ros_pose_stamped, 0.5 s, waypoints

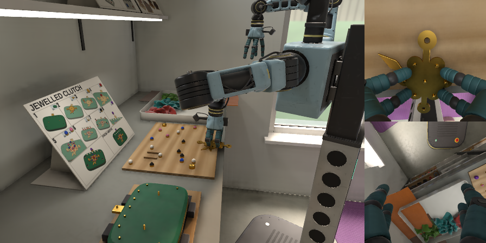R 365 -248 327, 0 0 -100, 0 100 0, 112, tips 19 -66 131, 19 66 131, -19 66 131, -19 -66 131. L 312 188 8, 0 1 -100, 39 -92 0, 38, tips 19 28 113, 19 -26 112, -19 -28 113, -19 26 112. Base. Camera -167 1001 476, 58 -73 -36, -78 -62 0
right_pose: {position: {x: 0.3646, y: -0.2485, z: 0.3270}, orientation: {x: 0.000, y: -1.000, z: -0.001, w: 0.001}}
right_gripper: {position: 0.1117}
right_thumb: {thumb_x: 0.0186, thumb_y: -0.0658, thumb_z: 0.1312}
right_index: {index_x: 0.0186, index_y: 0.0657, index_z: 0.1312}
right_middle: {middle_x: -0.0186, middle_y: 0.0657, middle_z: 0.1312}
right_ring: {ring_x: -0.0186, ring_y: -0.0657, ring_z: 0.1312}
left_pose: {position: {x: 0.3123, y: 0.1877, z: 0.0081}, orientation: {x: -0.980, y: -0.201, z: -0.002, w: 0.003}}
left_gripper: {position: 0.0376}
left_thumb: {thumb_x: 0.0186, thumb_y: 0.0279, thumb_z: 0.1127}
left_index: {index_x: 0.0186, index_y: -0.0260, index_z: 0.1115}
left_middle: {middle_x: -0.0186, middle_y: -0.0281, middle_z: 0.1126}
left_ring: {ring_x: -0.0186, ring_y: 0.0265, ring_z: 0.1117}
base: {forward: 0.0000, left: 0.0000, turn_left: 0.000}

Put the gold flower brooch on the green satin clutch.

right_pose: {position: {x: 0.3649, y: -0.2483, z: 0.3269}, orientation: {x: 0.000, y: -1.000, z: -0.001, w: 0.001}}
left_pose: {position: {x: 0.3117, y: 0.1836, z: 0.0062}, orientation: {x: -0.970, y: -0.245, z: -0.003, w: 0.002}}
left_gripper: {position: 0.0231}
left_thumb: {thumb_x: 0.0186, thumb_y: 0.0256, thumb_z: 0.1120}
left_index: {index_x: 0.0186, index_y: -0.0203, index_z: 0.1094}
left_middle: {middle_x: -0.0186, middle_y: -0.0219, middle_z: 0.1108}
left_ring: {ring_x: -0.0186, ring_y: 0.0215, ring_z: 0.1097}
base: {forward: -0.0001, left: 0.0000, turn_left: 0.000}
